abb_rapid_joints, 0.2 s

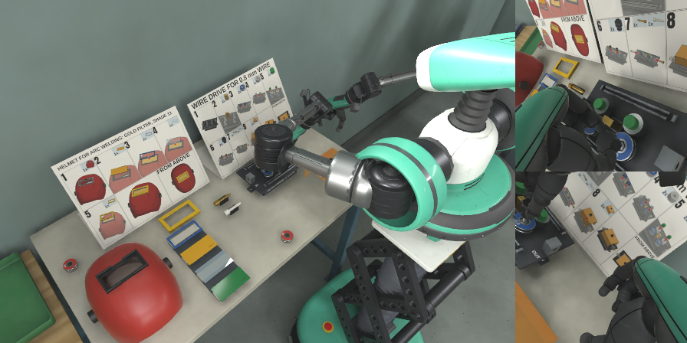R joints 78 55 -92 119 50 -55 48, 456 -100 152, 0 1 -100, 89 45 0, 32, tips 15 14 124, 15 79 125, 6 44 74, -10 40 66, -21 39 59. L joints 84 21 -101 92 57 -104 136, 480 94 122, 0 0 -100, -43 -90 0, 12, tips 14 -28 124, 16 -65 125, 7 -45 63, -10 -43 56, -22 -42 51. Torso joints 365. Base. Camera -216 739 1032, 54 -41 -73, -61 -79 0
T_ROB_R: MoveAbsJ [78.2,54.9,-91.7,118.7,50.4,-54.9,48.2], vmax, fine, tool0;
T_ROB_R: g_MoveTo 32.3;
T_ROB_R: Set_thumb [15.5,14.2,124.4];
T_ROB_R: Set_index [15.2,79.3,125.3];
T_ROB_R: Set_middle [6.5,43.6,73.9];
T_ROB_R: Set_ring [-9.9,40.0,66.2];
T_ROB_R: Set_little [-21.3,38.5,59.2];
T_ROB_L: MoveAbsJ [83.8,21.3,-100.7,91.8,57.1,-104.4,136.4], vmax, fine, tool0;
T_ROB_L: g_MoveTo 11.7;
T_ROB_L: Set_thumb [14.3,-28.1,123.9];
T_ROB_L: Set_index [15.6,-64.5,125.4];
T_ROB_L: Set_middle [6.9,-44.9,63.1];
T_ROB_L: Set_ring [-10.2,-43.3,55.6];
T_ROB_L: Set_little [-21.8,-41.6,50.8];
Set_torso [365.3];
Set_base [0.0,0.0,0.0];

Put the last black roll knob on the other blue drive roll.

T_ROB_R: g_MoveTo 32.5;
T_ROB_R: Set_thumb [15.3,13.6,124.2];
T_ROB_R: Set_index [15.2,79.4,125.3];
T_ROB_R: Set_middle [6.2,42.8,73.2];
T_ROB_R: Set_ring [-9.9,40.0,66.3];
T_ROB_R: Set_little [-20.6,38.7,58.6];
T_ROB_L: MoveAbsJ [83.7,21.4,-100.8,91.7,56.9,-104.1,136.3], vmax, fine, tool0;
T_ROB_L: g_MoveTo 0.0;
T_ROB_L: Set_thumb [15.8,-40.7,120.3];
T_ROB_L: Set_index [17.1,-53.1,122.2];
T_ROB_L: Set_middle [6.9,-45.0,63.1];
T_ROB_L: Set_ring [-10.5,-42.8,55.7];
T_ROB_L: Set_little [-21.1,-40.8,51.6];
Set_base [0.1,-0.1,0.0];
